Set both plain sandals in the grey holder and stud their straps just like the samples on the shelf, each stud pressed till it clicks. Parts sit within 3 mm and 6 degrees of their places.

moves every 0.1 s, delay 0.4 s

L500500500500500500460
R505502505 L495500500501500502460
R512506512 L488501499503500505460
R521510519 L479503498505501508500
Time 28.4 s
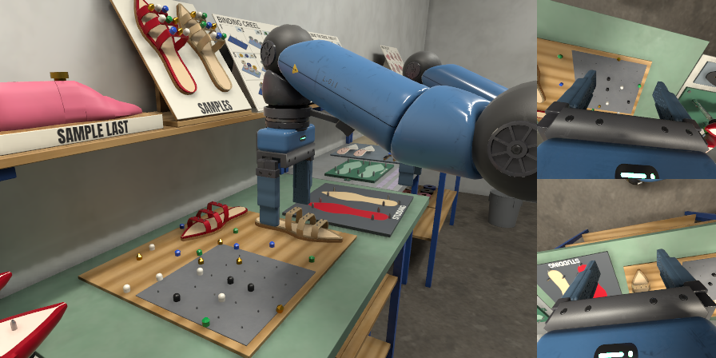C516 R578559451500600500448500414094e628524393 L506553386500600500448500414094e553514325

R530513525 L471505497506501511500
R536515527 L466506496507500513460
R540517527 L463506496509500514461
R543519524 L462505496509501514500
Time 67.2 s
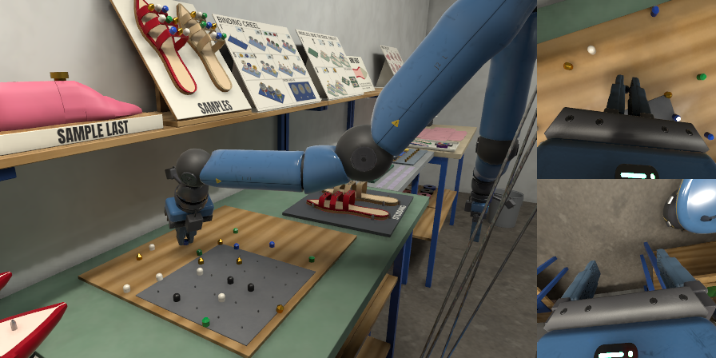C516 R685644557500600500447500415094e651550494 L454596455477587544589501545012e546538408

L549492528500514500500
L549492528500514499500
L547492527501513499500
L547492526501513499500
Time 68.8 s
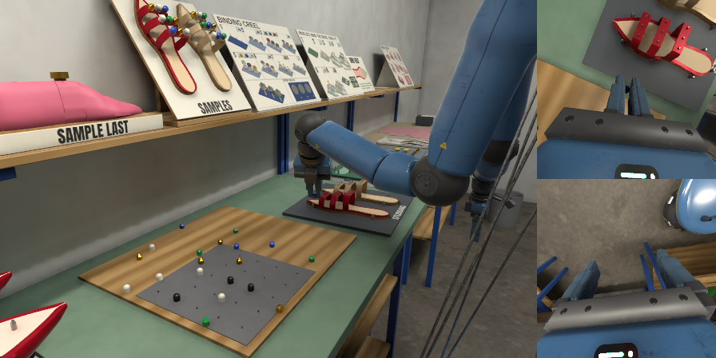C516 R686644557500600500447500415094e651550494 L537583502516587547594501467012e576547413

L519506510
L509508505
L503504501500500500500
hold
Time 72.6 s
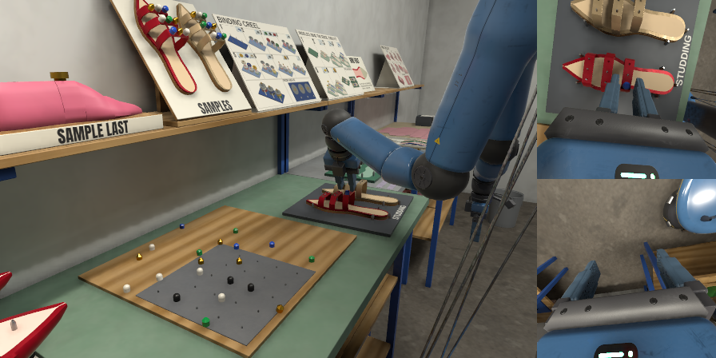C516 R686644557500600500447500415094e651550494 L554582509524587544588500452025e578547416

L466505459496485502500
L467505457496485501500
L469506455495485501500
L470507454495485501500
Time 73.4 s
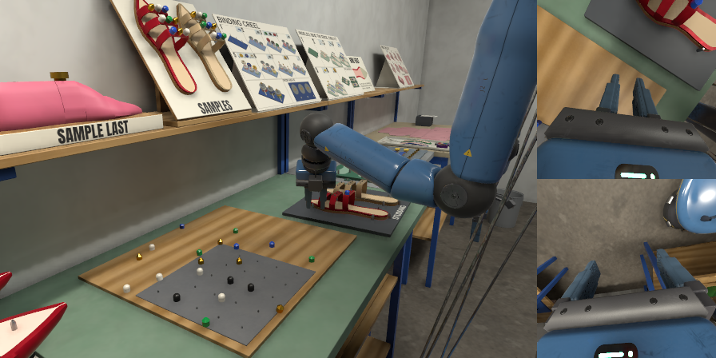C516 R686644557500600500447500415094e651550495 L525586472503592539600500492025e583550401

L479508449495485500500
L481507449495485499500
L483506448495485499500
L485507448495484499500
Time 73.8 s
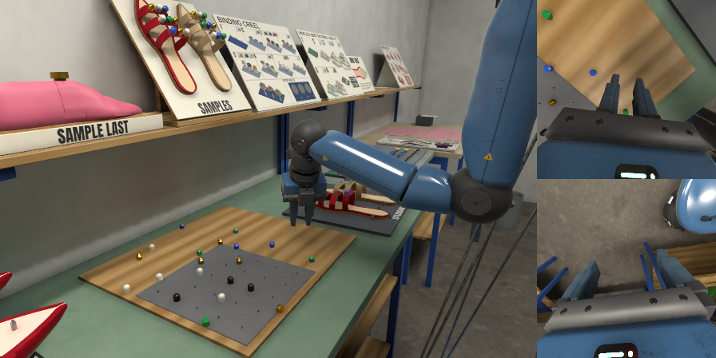C516 R685644557500600500447500415094e651550495 L515589453496594533599500513025e587550397

L486507448495484499500
L488507448495485498500
L491506446495485498500
L493505447496486498500
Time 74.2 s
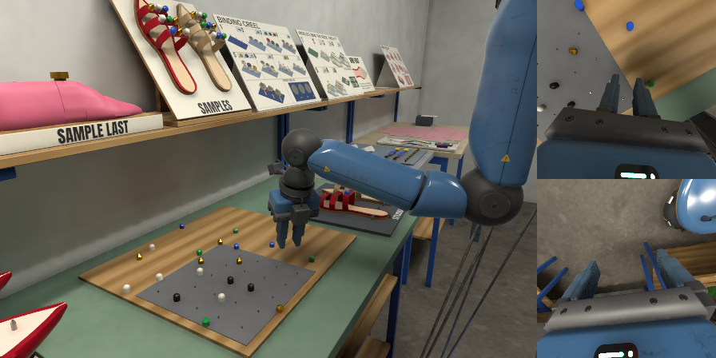C516 R685644557500600500447500415094e651550495 L507593428490596525593500538025e589550395

L494504451496487498500
L495505461496489499500
L497508474498493499500
L499507486
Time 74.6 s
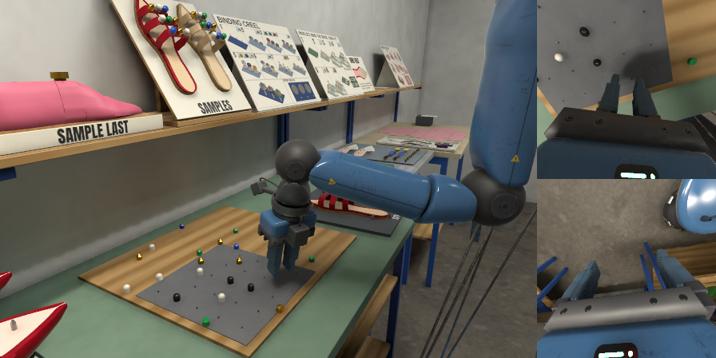C516 R685644557500600500447500415094e651550495 L504595405489598517582499557025e589550395

hold
L500500500499500500500
hold
L500500500
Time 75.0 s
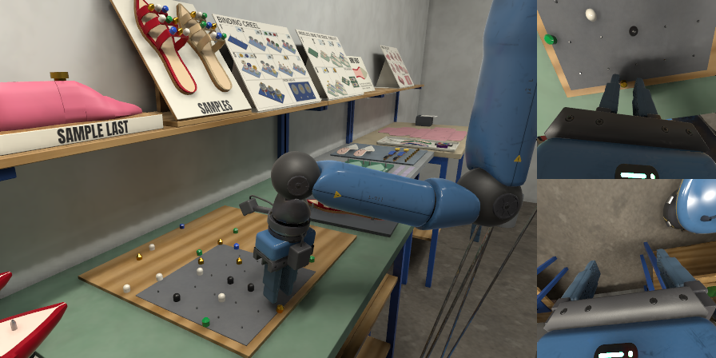C516 R685644557500600500447500415094e651550494 L503597395489598514577499564025e588550395

hold
hold
L500501499
hold
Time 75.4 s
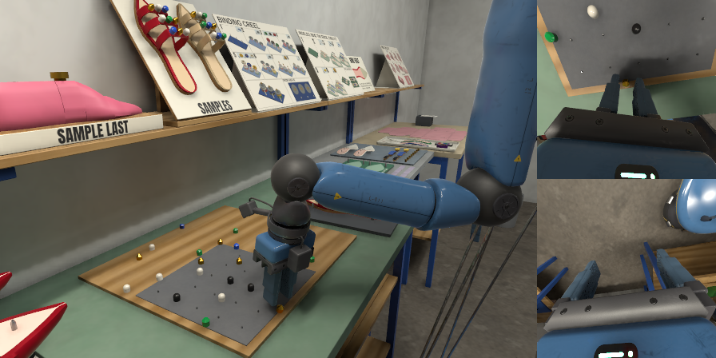C516 R685644557500600500447500415094e651550494 L502598395489598513577500564025e588550395

L500500500
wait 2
L500501500506500505500
L500503500512500510500
L500505500514500512500
L500506501513500511500
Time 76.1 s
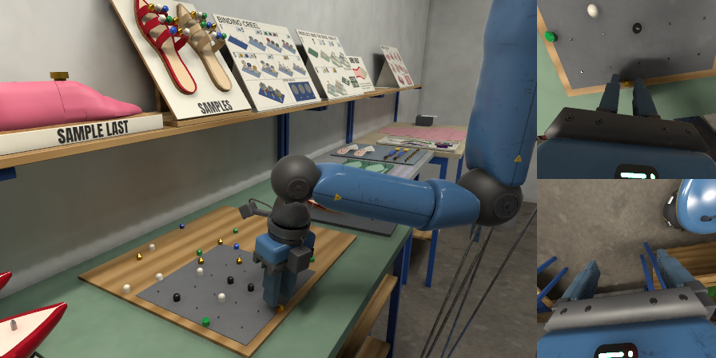C516 R685644557500600500447500415094e651550494 L502598395489598513577500564025e588550395

L500507501509500508500
L500507500505499505500
L500504500
L501502500501500501500
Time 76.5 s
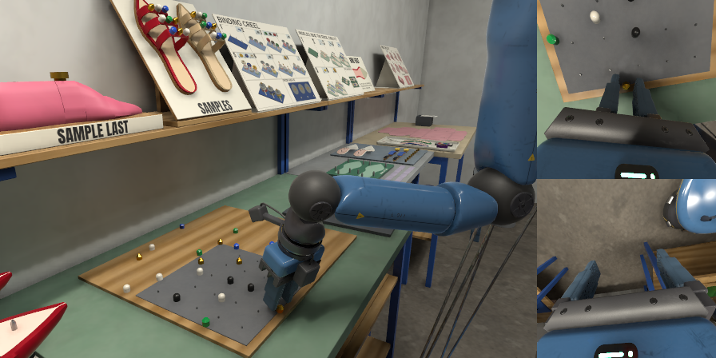C516 R686644557500600500447500415094e651550494 L503600395473590533577500564025e595550396

hold
L500500500
hold
hold
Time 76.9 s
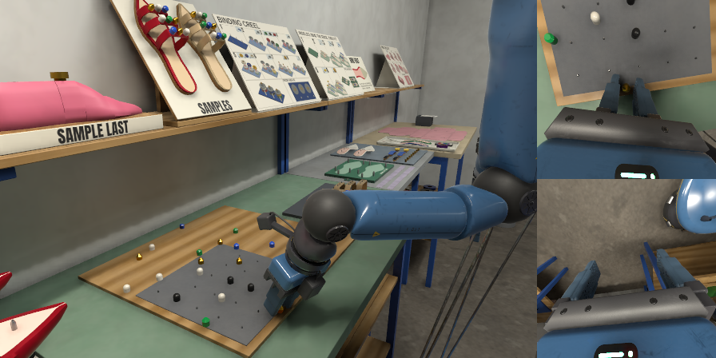C516 R685644557500600500447500415094e651550494 L503602395469588536577500564025e597550397

L500500500500500500475
hold
hold
hold
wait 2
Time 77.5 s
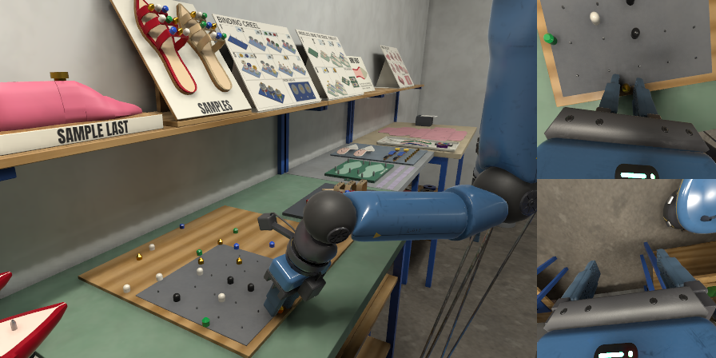C516 R685644557500600500447500415094e651550494 L502602395469588536577500564025e597550397

L500495503
L500486507
L502483517500502499500
L505488533499505499500
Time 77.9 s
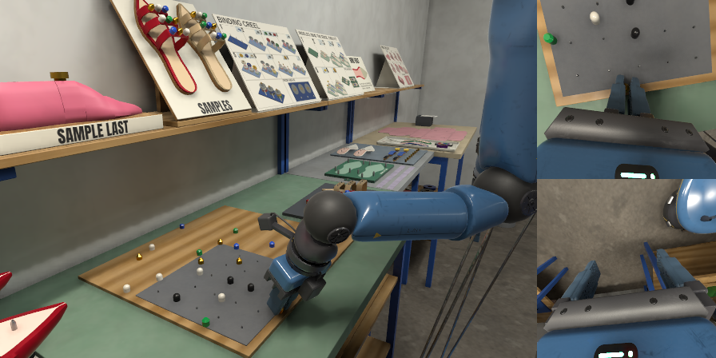C516 R686644557500600500447500415094e651550494 L502602395469588536577500564011e597550397

L507492545498509499500
L509493549498512498500
L510494550498514498500
L510493551498515498500
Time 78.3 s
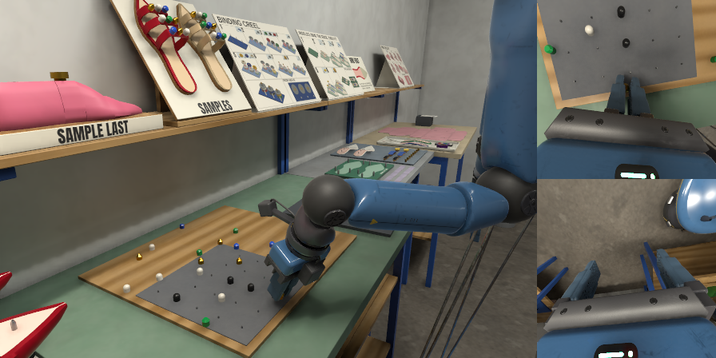C516 R685644557500600500447500415094e651550494 L503596404471589536579500562011e599550397

L512493550497515498500
L515494549497514498500
L517494549498514499500
L518494550498515499500
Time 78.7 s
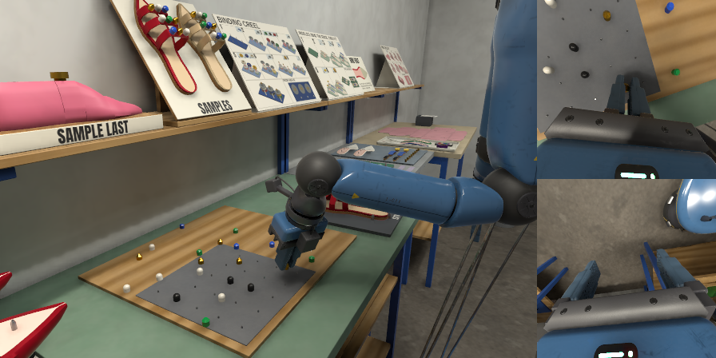C516 R686644557500600500447500415094e651550494 L508594425481591537589501545011e598550394

L518494550497515499500
L518493550497514499500
L520493548497514499500
L523493548497515499500
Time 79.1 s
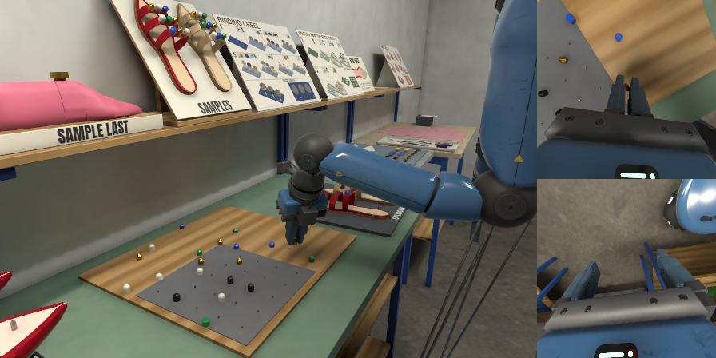C516 R685644557500600500447500415094e651550494 L515591447490593535597501524011e592550394

L525493547497515499500
L526493546497515499500
L526493544497514500500
L527493543496514500500
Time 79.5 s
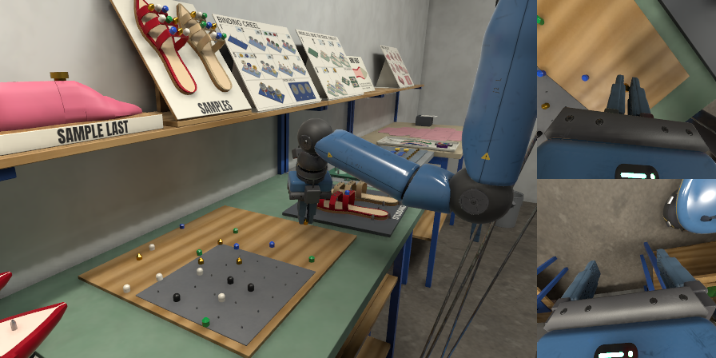C516 R685644557500600500447500415094e651550494 L524588468498595531600501503011e584550399

L529493543497514500500
L531493542497515500500
L532493541497515501500
L533493540497514501500
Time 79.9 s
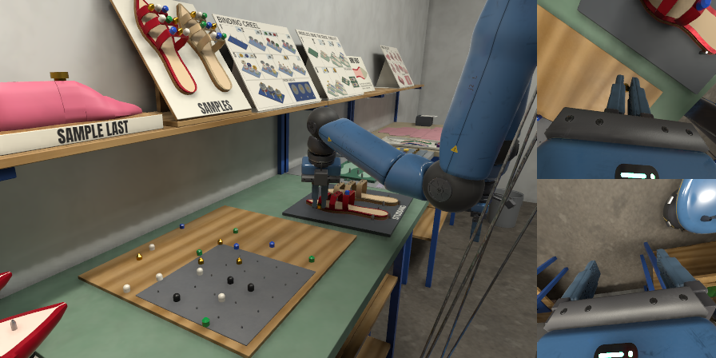C516 R685644557500600500447500415094e651550494 L537585490505597524598500479011e578548410

L532494536497513501500
L530495532498511501500
L524499524499508501500
L515506514
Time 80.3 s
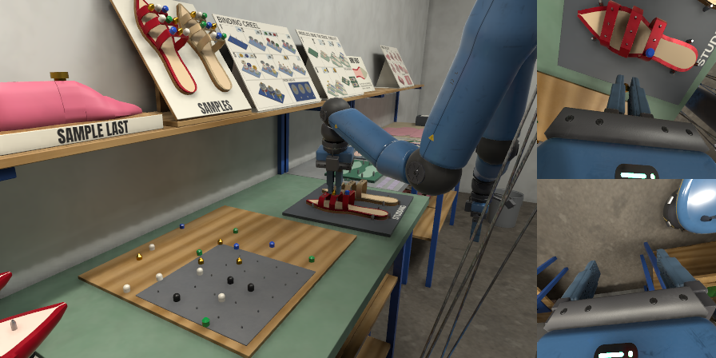C516 R685644557500600500447500415094e651550494 L552582508508598518591500458011e577544424

L506508506
L502504502
L500501500
hold
